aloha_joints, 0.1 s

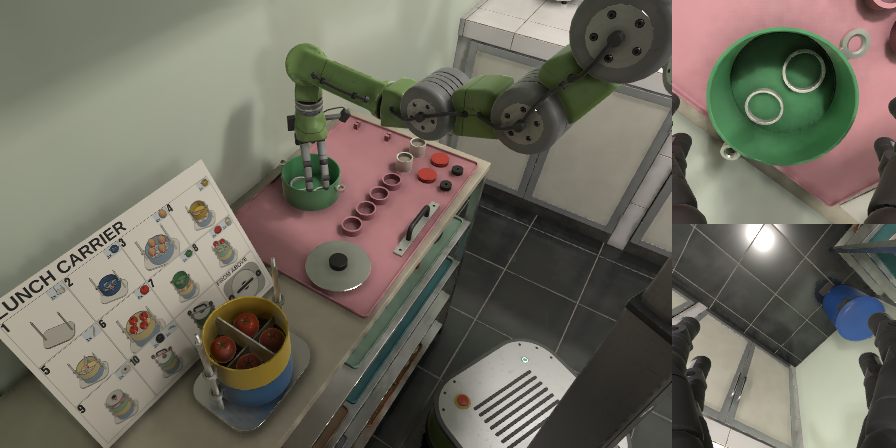R joints 32 -25 78 58 123 144 27, 409 -398 201, 0 0 -100, 42 91 0, 126, tips 18 -74 147, 18 74 147, -18 74 147, -18 -74 147. L joints 16 26 31 32 145 108 109, 601 347 96, 0 0 -100, -94 35 0, 126, tips 19 86 139, 18 -86 139, -18 -86 139, -18 86 139. Torso joints 837. Base. Camera -222 790 859, 59 -37 -72, -53 -85 0
[0.280, 0.459, 0.536, 0.557, 2.538, 1.879, 1.905, 1.00, 0.019, 0.086, 0.139, 0.018, -0.086, 0.139, -0.018, -0.086, 0.139, -0.018, 0.086, 0.139, 0.552, -0.434, 1.362, 1.007, 2.151, 2.513, 0.463, 1.00, 0.018, -0.074, 0.147, 0.018, 0.074, 0.147, -0.018, 0.074, 0.147, -0.018, -0.074, 0.147, 0.837, 0.000, 0.000, 0.000]

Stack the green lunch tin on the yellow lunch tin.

[0.281, 0.505, 0.439, 0.537, 2.586, 1.778, 1.952, 1.00, 0.019, 0.086, 0.140, 0.018, -0.086, 0.139, -0.018, -0.085, 0.140, -0.018, 0.086, 0.139, 0.552, -0.433, 1.362, 1.007, 2.151, 2.513, 0.463, 1.00, 0.018, -0.074, 0.147, 0.018, 0.074, 0.147, -0.018, 0.074, 0.147, -0.018, -0.074, 0.147, 0.837, 0.000, 0.000, 0.000]
